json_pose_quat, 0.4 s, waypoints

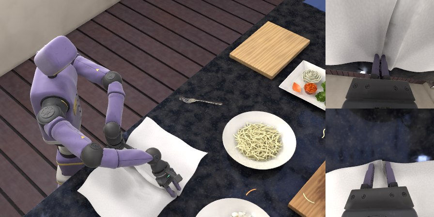R 480 -355 21, 41 -35 -84, -64 -77 0, 26. L 256 -177 13, 0 0 -100, -65 -76 0, 2. Camera 503 -1168 1440, -3 66 -75, 100 -3 -6
{"right": {"position": [0.480, -0.355, 0.021], "rotation": [0.097, 0.903, -0.327, 0.263], "gripper": 0.026}, "left": {"position": [0.256, -0.177, 0.013], "rotation": [0.000, 0.939, -0.344, 0.001], "gripper": 0.002}}

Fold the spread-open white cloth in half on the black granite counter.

{"right": {"position": [0.482, -0.353, 0.015], "rotation": [0.099, 0.900, -0.332, 0.263]}, "left": {"position": [0.256, -0.176, 0.013], "rotation": [0.002, 0.939, -0.344, 0.000], "gripper": 0.000}}
